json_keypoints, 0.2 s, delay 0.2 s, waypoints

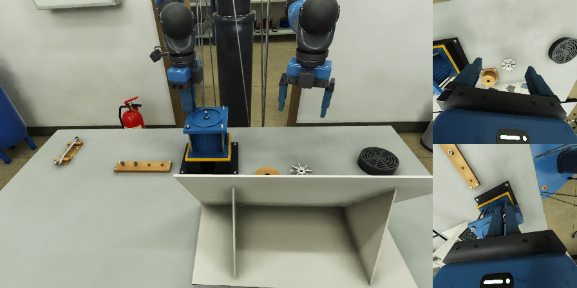R 421 -132 163, 0 0 -100, -96 28 0, 10. L 460 171 169, 0 0 -100, 34 94 0, 94. Camera 1042 -4 525, -78 -7 -63, -5 100 -6
{"right": {"points": [420.9, -131.1, 283.4, 434.9, -135.8, 163.3, 406.4, -127.5, 163.4]}, "left": {"points": [459.6, 171.0, 289.2, 478.8, 224.5, 169.1, 440.3, 117.2, 169.2]}}

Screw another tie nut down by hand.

{"right": {"points": [419.0, -129.4, 283.4, 429.9, -139.0, 163.4, 407.2, -120.6, 163.4]}, "left": {"points": [458.7, 171.4, 288.9, 477.9, 224.8, 168.8, 439.8, 117.4, 169.0]}}
